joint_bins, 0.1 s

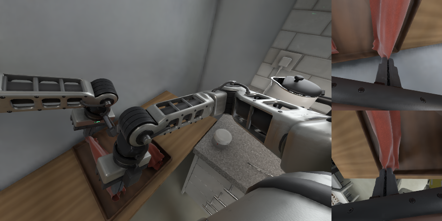R joints 66 23 -84 127 -107 73 -97, 245 57 73, -13 44 -89, 27 -84 -46, 2. L joints 99 14 -116 93 -99 96 -85, 462 136 76, 17 54 -83, -32 82 47, 2. Torso joints 484. Base. Head -22 45. Camera 115 -30 449, 66 -27 -71, -37 -93 0

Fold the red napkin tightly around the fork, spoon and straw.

127 130 129 129 130 126 126 0 128 127 128 127 129 130 127 0 128 128 128 128 128 128
